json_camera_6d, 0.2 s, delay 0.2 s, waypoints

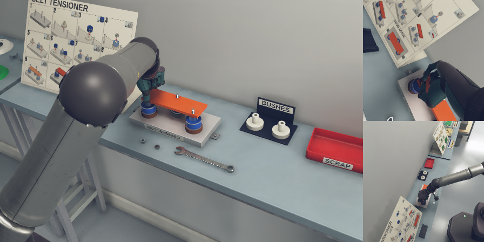R -97 -65 1155, 7 78 62, -4 -62 78, 2, tips 17 34 106, 20 58 107, 7 44 64, -10 40 58, -22 41 52. Base. Camera 1641, -6 -77 -64
{"arm": {"position": [-0.097, -0.065, 1.155], "rotation": [-0.997, 0.075, 0.013, -0.037, -0.623, 0.781], "gripper": 0.002, "thumb": [0.017, 0.034, 0.106], "index": [0.020, 0.058, 0.107], "middle": [0.007, 0.044, 0.064], "ring": [-0.010, 0.040, 0.058], "little": [-0.022, 0.041, 0.052]}, "base": [0.000, 0.000, 0.000]}

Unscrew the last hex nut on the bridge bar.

{"arm": {"position": [-0.095, -0.066, 1.157], "rotation": [-0.589, 0.543, -0.598, -0.806, -0.342, 0.483], "gripper": 0.000, "thumb": [0.019, 0.044, 0.101], "index": [0.021, 0.049, 0.103], "middle": [0.007, 0.045, 0.063], "ring": [-0.010, 0.040, 0.057], "little": [-0.022, 0.041, 0.051]}, "base": [0.000, 0.000, 0.000]}
